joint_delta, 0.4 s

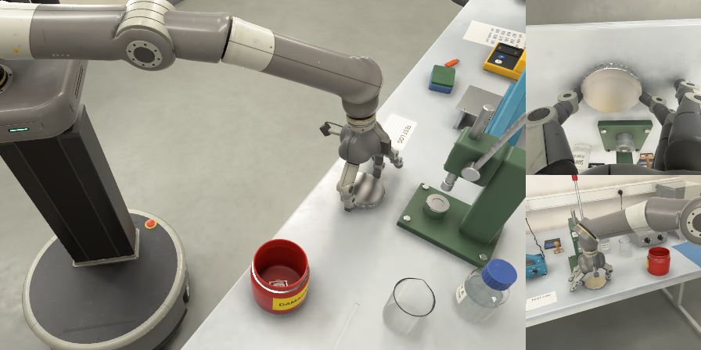R joints -76 81 11 29 -41 70 -64, 259 802 23, 18 17 -97, -65 76 1, 97, tips 0 -65 175, 30 106 170, 0 55 178, -30 108 170. Torso joints 880. Camera 828 469 768, -65 10 -75, 16 99 0

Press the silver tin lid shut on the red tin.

R520434504595507467516485t500521500i500490506m500469496r500494503
